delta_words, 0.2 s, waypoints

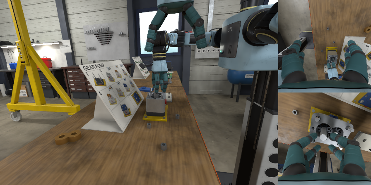R 89 162 623, 0 100 0, -8 0 100, 30, tips 19 -25 131, 19 21 131, -19 19 131, -19 -19 131. L 92 -19 370, 0 100 -1, -98 0 22, 112, tips 19 66 131, 19 -66 131, -19 -66 131, -19 66 131. Base. Camera 294, -1 27 96, 100 5 0

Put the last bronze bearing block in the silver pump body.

R right 0 close 3t500504500i500501500m500503500r500497501 L right 0 tipaway 0 close 1t500500500i500500501m500499500 B500500500
